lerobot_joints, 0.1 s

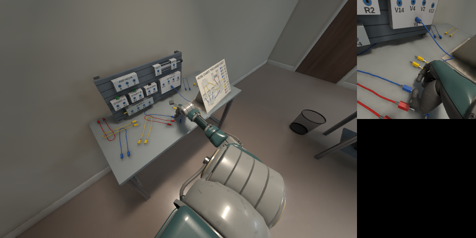R joints 0 41 12 81 25 -49 61, 525 -535 795, 39 21 -90, 48 -88 0, 8, tips 17 30 105, 18 63 107, 6 43 73, -10 40 65, -22 39 59. Torso joints 728. Base. Head -50 48. Camera 102 -66 1448, 43 -51 -74, -77 -64 0
{"j1.pos": 0.4, "j2.pos": 41.1, "j3.pos": 11.9, "j4.pos": 80.6, "j5.pos": 24.9, "j6.pos": -48.7, "j7.pos": 60.8, "grip.pos": 8, "thumb_x.pos": 17.4, "thumb_y.pos": 30.0, "thumb_z.pos": 105.4, "index_x.pos": 18.1, "index_y.pos": 62.8, "index_z.pos": 106.7, "middle_x.pos": 6.2, "middle_y.pos": 43.2, "middle_z.pos": 72.7, "ring_x.pos": -10.2, "ring_y.pos": 40.2, "ring_z.pos": 64.8, "little_x.pos": -21.6, "little_y.pos": 39.0, "little_z.pos": 58.6, "t1.pos": 728.4, "forward.pos": 0.0, "left.pos": 0.0, "turn_left.pos": 0.0, "pan.pos": -50.1, "tilt.pos": 47.9}

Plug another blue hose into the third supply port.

{"j1.pos": 4.9, "j2.pos": 37.6, "j3.pos": 9.9, "j4.pos": 77.1, "j5.pos": 18.6, "j6.pos": -48.9, "j7.pos": 64.2, "grip.pos": 13, "thumb_x.pos": 17.0, "thumb_y.pos": 27.6, "thumb_z.pos": 106.2, "index_x.pos": 17.0, "index_y.pos": 66.3, "index_z.pos": 107.3, "middle_x.pos": 6.2, "middle_y.pos": 43.3, "middle_z.pos": 74.7, "ring_x.pos": -10.3, "ring_y.pos": 40.5, "ring_z.pos": 66.1, "little_x.pos": -20.6, "little_y.pos": 39.0, "little_z.pos": 60.0, "t1.pos": 728.4, "forward.pos": 0.2, "left.pos": -0.2, "turn_left.pos": 0.0, "pan.pos": -49.9, "tilt.pos": 47.9}
